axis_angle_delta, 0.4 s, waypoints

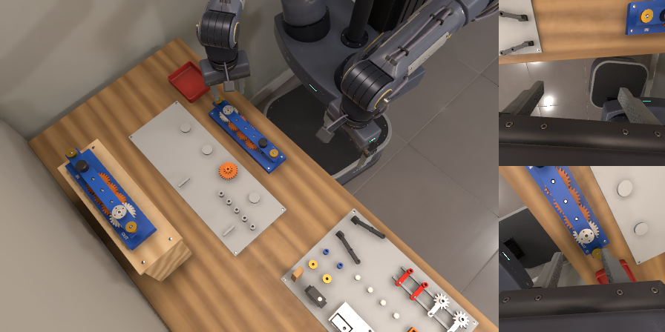R 472 56 124, 1 0 -100, 95 -30 1, 56. L 342 355 169, 0 0 -100, 0 -100 0, 110. Base. Camera 721 605 990, -19 -36 -91, -84 55 -4

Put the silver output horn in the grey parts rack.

right position: 1.3 1.2 -2.5; rotation: 0.00 0.00 1.00 26.6; gripper: 4.7
left position: 0.0 0.0 0.0; rotation: 0.72 -0.69 0.06 0.1
